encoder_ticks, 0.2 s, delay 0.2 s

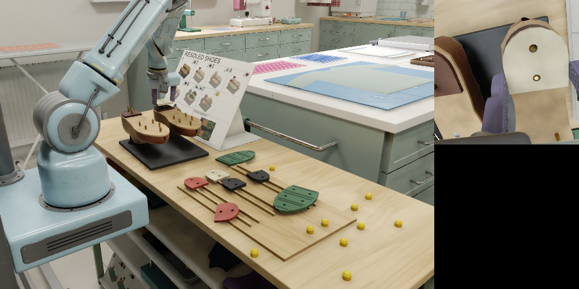R joints 1 43 54 111 -53 45 -25, 441 320 903, 1 22 -98, 100 -5 -1, 55. Torso joints 480. Base. Camera -160 -842 1258, 55 75 -37, 80 -59 -1
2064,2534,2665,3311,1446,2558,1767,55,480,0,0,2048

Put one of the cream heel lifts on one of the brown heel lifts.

2054,2544,2648,3318,1436,2536,1785,46,480,0,0,2048
